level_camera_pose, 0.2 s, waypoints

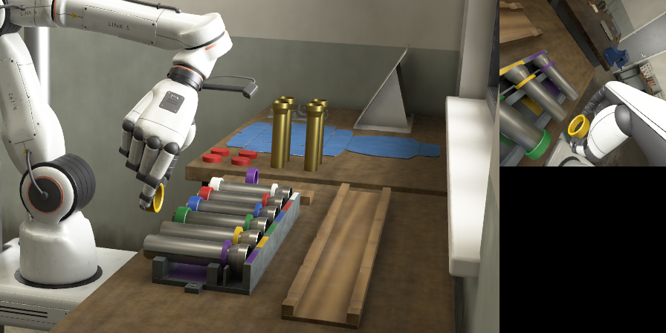R -153 387 1423, -27 95 17, -20 12 -97, 30, tips 21 32 177, 21 101 178, 9 64 89, -14 61 80, -31 59 72. Camera 495, 1 23 97, 100 -5 0
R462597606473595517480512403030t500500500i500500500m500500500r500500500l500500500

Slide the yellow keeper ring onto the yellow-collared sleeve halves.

R461608602473595515480510403014t501512498i501488497
